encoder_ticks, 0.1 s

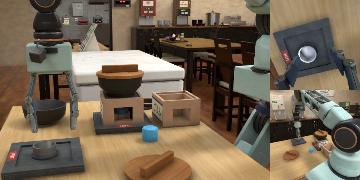R joints -5 55 -18 65 17 62 86, 662 -53 93, 0 0 -100, -98 18 0, 74. Torso joints 310. Base. Camera 773 691 332, -38 -90 -22, -92 39 -1
1992,2672,1839,2790,2239,2757,3031,74,310,0,0,2048

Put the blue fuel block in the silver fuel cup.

1990,2664,1839,2805,2238,2750,3028,74,310,0,0,2048
